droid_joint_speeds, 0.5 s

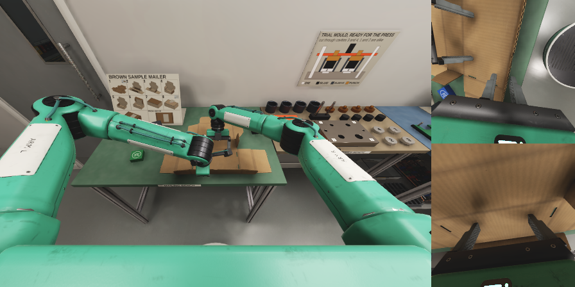R joints 75 5 -94 53 103 -98 47, 609 -11 18, -50 -1 -87, 2 -100 0, 100. L joints 89 25 -107 123 61 -79 13, 474 46 82, 32 0 -95, -95 0 -32, 27. Torso joints 687. Base. Head 0 48. Camera 133 1 616, 67 0 -74, 0 -100 0

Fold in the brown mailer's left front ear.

[0.00, 0.00, 0.00, 0.01, 0.00, 0.00, 0.00, 0.09, 0.04, 0.34, 0.07, 0.21, 0.32, 0.00, -0.21, 0.91, 0.000, 0.000, 0.000, 0.000, 0.00, 0.00]
